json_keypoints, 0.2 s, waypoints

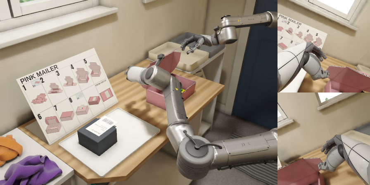R 741 -217 1004, 50 68 -54, 82 -57 4, 40, tips 14 22 134, 25 79 135, 7 79 135, -10 44 72. L 785 170 1008, 29 -79 -54, -95 -32 -5, 44, tips 14 -21 134, 26 -80 135, 7 -80 135, -11 -43 71. Base. Camera 169 1100 1591, 48 -71 -52, -83 -56 0
{"right": {"points": [680.7, -298.4, 1068.2, 715.8, -199.7, 1002.4, 765.4, -234.0, 1004.9], "thumb": [13.9, 22.2, 134.3], "index": [25.4, 78.8, 135.3], "middle": [6.7, 78.7, 135.4], "ring": [-10.4, 43.8, 71.7]}, "left": {"points": [749.8, 264.6, 1072.8, 754.7, 160.0, 1006.2, 814.9, 180.2, 1009.1], "thumb": [13.7, -20.6, 133.7], "index": [25.8, -80.2, 135.4], "middle": [7.1, -80.4, 134.9], "ring": [-10.6, -43.3, 70.9]}, "base": [0.0, 0.0, 0.000]}

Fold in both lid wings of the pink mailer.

{"right": {"points": [684.3, -296.8, 1069.9, 719.8, -198.2, 1004.2, 769.2, -232.6, 1006.9], "thumb": [14.1, 22.4, 134.3], "middle": [6.7, 78.8, 135.5], "ring": [-10.4, 43.9, 71.7]}, "left": {"points": [755.5, 258.9, 1071.0, 760.6, 154.4, 1003.9, 821.3, 175.2, 1007.0], "thumb": [13.5, -20.6, 133.7], "index": [25.8, -80.3, 135.5], "ring": [-10.6, -43.8, 71.0]}}
